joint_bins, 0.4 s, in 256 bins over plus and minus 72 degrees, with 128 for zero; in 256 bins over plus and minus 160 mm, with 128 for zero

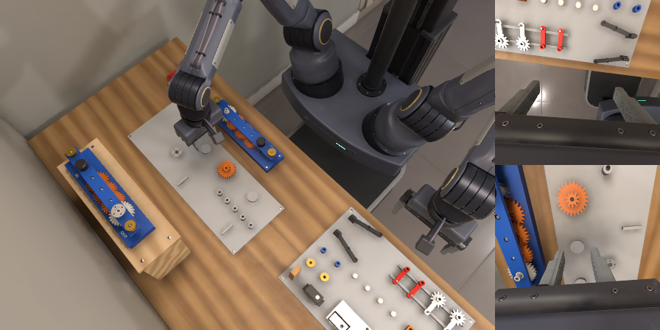R joints -11 28 3 86 -22 71 -66, 495 -164 79, 0 0 -100, 100 -4 0, 38. L joints 11 -5 1 98 -20 83 -8, 342 355 170, 0 0 -100, 0 -100 0, 110. Torso joints 380. Base. Camera 722 279 990, -26 -32 -91, -71 70 -4

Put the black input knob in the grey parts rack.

115 119 132 141 129 129 146 95 128 128 128 128 128 128 128 255 128 128 128 128
